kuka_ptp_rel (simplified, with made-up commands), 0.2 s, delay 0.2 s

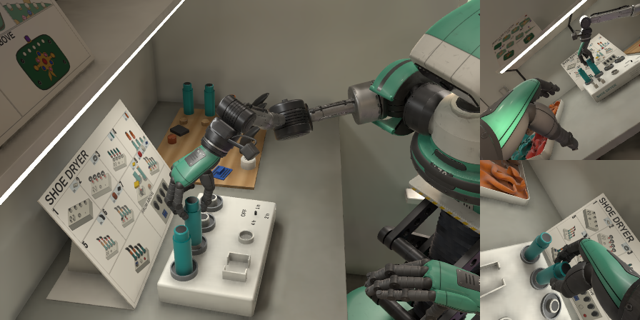R joints 91 25 -46 74 39 -90 35, 717 -168 160, 1 0 -100, 100 -9 1, 28, tips 15 25 124, 23 67 125, 5 68 125, -10 43 56, -22 42 51. L joints 30 56 10 114 101 -57 -30, 553 246 192, 41 -46 -79, -53 59 -62, 96, tips 15 12 123, 21 -106 124, 4 -106 125, -13 -107 122, -28 -104 102. Torso joints 131. Base. Camera 1053 578 806, -43 -72 -54, -86 51 1

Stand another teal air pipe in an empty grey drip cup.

R: PTP_REL {A1 -0.49, A2 0.09, A3 -0.07, A4 0.12, A5 -0.18, A6 0.40, A7 0.11}
R: GRIP(12.5)
R: SET_thumb({thumb_x -1.4, thumb_y -0.1, thumb_z 0.0})
